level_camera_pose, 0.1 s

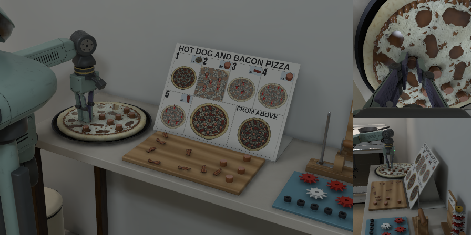R -279 669 1497, 0 100 0, 59 0 80, 16. Camera 711, 1 41 91, 100 -3 0
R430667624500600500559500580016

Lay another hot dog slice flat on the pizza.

R430667624500600500559500580027
